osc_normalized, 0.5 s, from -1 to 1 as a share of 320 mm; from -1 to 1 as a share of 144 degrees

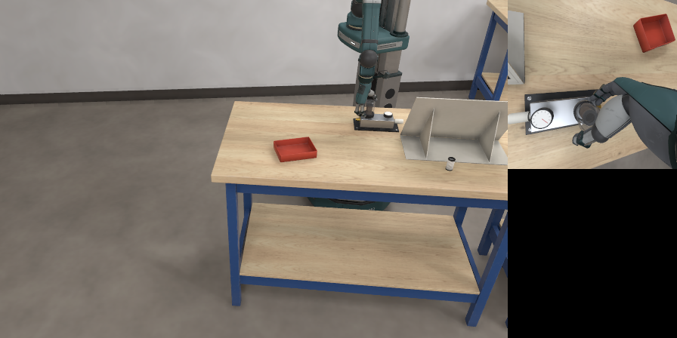R 273 480 959, -57 -18 -80, 76 24 -60, 74, tips 15 2 124, 21 91 125, 4 91 125. Base. Camera 1419 2080 1960, -28 -77 -58, -94 35 -1

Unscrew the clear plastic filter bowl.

[0.001, -0.009, -0.002, 0.001, -0.002, -0.392, -0.55, 0.000, 0.000, 0.000, 0.000, 0.000, 0.000, 0.000, 0.000, 0.000, 0.000, 0.000, 0.000]
